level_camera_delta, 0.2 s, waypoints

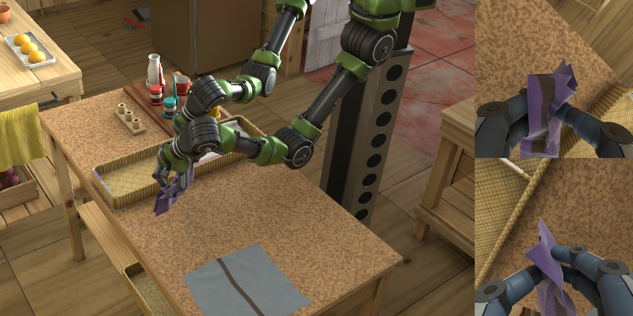R -102 1032 1320, 7 99 -8, 96 -9 -28, 0, tips 0 -5 142, 12 5 144, -12 6 145. L -155 1034 1173, -16 99 0, -93 -15 33, 0, tips 0 4 142, 12 -6 144, -12 -7 145. Base. Camera 1183, 2 61 79, 100 -3 0

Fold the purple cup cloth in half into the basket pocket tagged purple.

R496510504500513500500t500512494i500490495m500488495 L481509509500512500500t500488494i500510496m500511495 B500500500
